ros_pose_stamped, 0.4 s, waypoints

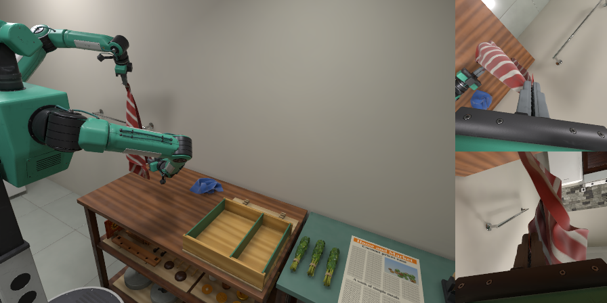R 637 -11 202, 24 97 -11, -97 24 1, 2. L 590 76 653, 34 34 -87, 72 50 48, 2. Base. Camera -362 -1069 912, 80 43 -41, 50 -87 5
right_pose: {position: {x: 0.6371, y: -0.0108, z: 0.2021}, orientation: {x: -0.457, y: 0.587, z: 0.415, w: 0.524}}
right_gripper: {position: 0.0021}
left_pose: {position: {x: 0.5903, y: 0.0755, z: 0.6526}, orientation: {x: 0.438, y: 0.863, z: 0.238, w: 0.078}}
left_gripper: {position: 0.0025}
base: {forward: 0.0000, left: 0.0000, turn_left: 0.000}

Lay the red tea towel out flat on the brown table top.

right_pose: {position: {x: 0.6375, y: -0.1027, z: 0.2828}, orientation: {x: -0.340, y: 0.722, z: 0.263, w: 0.542}}
right_gripper: {position: 0.0045}
left_pose: {position: {x: 0.6030, y: 0.1441, z: 0.6456}, orientation: {x: 0.521, y: 0.823, z: 0.207, w: 0.090}}
left_gripper: {position: 0.0053}
